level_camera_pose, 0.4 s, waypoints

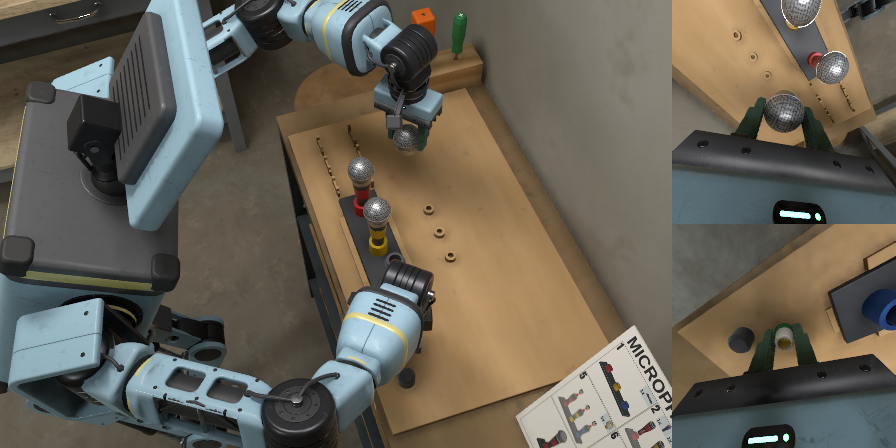R 46 1255 579, 0 100 -1, -1 1 100, 26. L 64 1056 898, 0 100 0, -85 0 53, 50. Base. Camera 1291, -5 83 56, 100 6 0
R511814395500600499499501600026 L516764474500600500415500553050 B500500500

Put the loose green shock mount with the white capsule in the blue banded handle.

R512799395500600499499501600021 L516764474500600500415500553040
